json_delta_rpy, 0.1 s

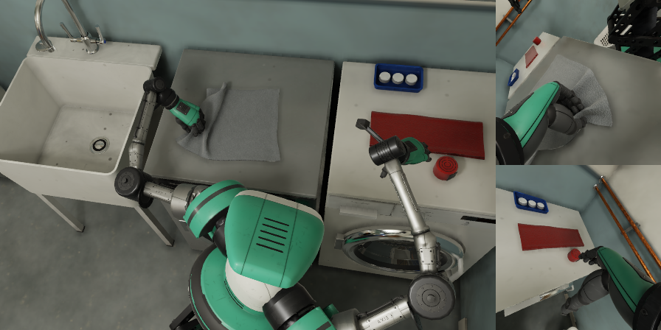R 561 15 224, 0 0 -100, 100 0 0, 96, tips 15 -12 123, 21 106 124, 4 106 125, -13 107 122, -28 104 102. L 188 598 16, 1 1 -100, -50 86 0, 13, tips 14 -30 125, 21 -58 125, 4 -58 125, -12 -56 122, -27 -58 110. Camera -34 -316 1366, 20 44 -87, 82 -56 -10

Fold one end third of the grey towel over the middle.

{"left": {"position": {"x": 0.5, "y": -0.8, "z": 0.0}, "grip": 0.05, "thumb": {"thumb_x": -0.4, "thumb_y": -1.2, "thumb_z": -0.4}, "index": {"index_x": 0.0, "index_y": 2.4, "index_z": 0.0}, "middle": {"middle_x": 0.0, "middle_y": 1.5, "middle_z": -0.4}, "ring": {"ring_x": 0.0, "ring_y": 1.6, "ring_z": 0.0}, "little": {"little_x": 0.2, "little_y": 2.0, "little_z": 0.0}}}
